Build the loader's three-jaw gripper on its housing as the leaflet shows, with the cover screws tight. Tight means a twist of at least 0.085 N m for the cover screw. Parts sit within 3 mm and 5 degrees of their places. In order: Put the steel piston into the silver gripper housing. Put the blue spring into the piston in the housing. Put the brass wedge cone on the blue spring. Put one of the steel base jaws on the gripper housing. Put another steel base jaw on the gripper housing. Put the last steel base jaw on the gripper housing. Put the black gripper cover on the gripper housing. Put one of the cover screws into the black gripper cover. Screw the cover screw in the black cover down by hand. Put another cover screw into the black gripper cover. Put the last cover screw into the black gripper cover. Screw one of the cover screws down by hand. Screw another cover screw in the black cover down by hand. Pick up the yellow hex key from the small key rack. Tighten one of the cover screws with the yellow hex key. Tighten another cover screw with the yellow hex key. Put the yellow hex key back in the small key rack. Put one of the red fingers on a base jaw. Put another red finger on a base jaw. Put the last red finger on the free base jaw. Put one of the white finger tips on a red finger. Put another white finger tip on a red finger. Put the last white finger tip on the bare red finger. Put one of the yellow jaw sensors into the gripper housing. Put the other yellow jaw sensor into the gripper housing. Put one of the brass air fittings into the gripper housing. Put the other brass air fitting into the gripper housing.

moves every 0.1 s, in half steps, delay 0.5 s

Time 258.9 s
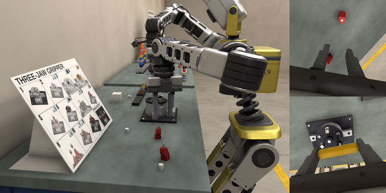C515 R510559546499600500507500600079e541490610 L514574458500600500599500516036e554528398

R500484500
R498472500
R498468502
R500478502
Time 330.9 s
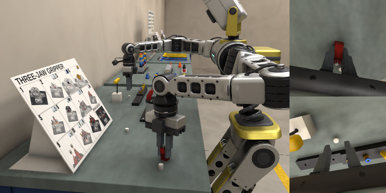C515 R480589611500600500515500599030e547530637 L514598434500600500579500439015e573536394

L512454580500502498500
L512456582500502498500e429468516
L511456586500502500500e424458523
L509458587500504500500e418454530
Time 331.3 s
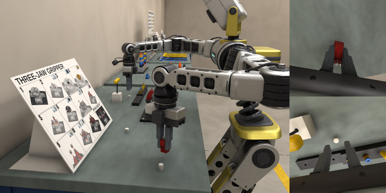C515 R480589611500600500515500599030e547530637 L514589439499600500579500439015e569535394

L507460585e421452539
L509464586e421452547
L513470588502502500500e423452556
L516478591e423452566
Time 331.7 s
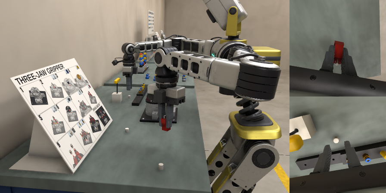C515 R480589611500600500515500599030e547530637 L516580454500600499578500438015e559531396

L516484593e427454577
L515488597e432456586
L513488597e439460592
L516486595e448464596
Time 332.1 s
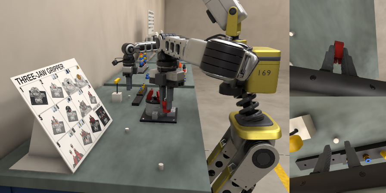C515 R480588611500600500515500599030e547530637 L518570475499600499577500436015e536518408

L516488595e456468597
L516488595e466472599
L514490593e474478599
L508496591e479486596
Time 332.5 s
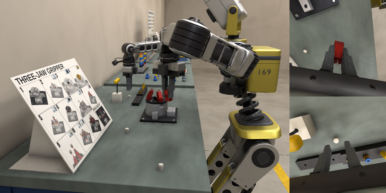C515 R480589611500600500515500599030e547530637 L521567493499600499577500436015e524510421

L496500591e483494593
L480512588e485504585
L466520579e489514573
L465522560
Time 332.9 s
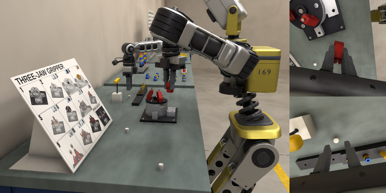C515 R480589611500600500515500599030e547530637 L525564514499600499577500436015e514502443

L471518541
L483508521
L494504507500500500500
hold
